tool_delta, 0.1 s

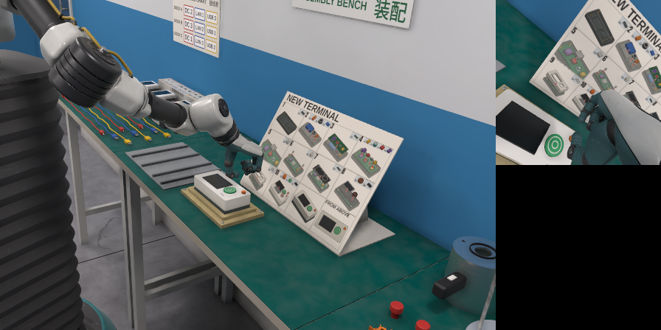R 13 533 1110, 1 100 0, 83 -1 56, 7, tips 17 31 107, 18 63 108, 6 44 73, -10 41 65, -21 40 58. Base. Camera 625, 2 41 91, 100 -5 0

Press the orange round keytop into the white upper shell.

R525500474500500500515t499487502i498513502m500500501r500500501l500500500 B500500500
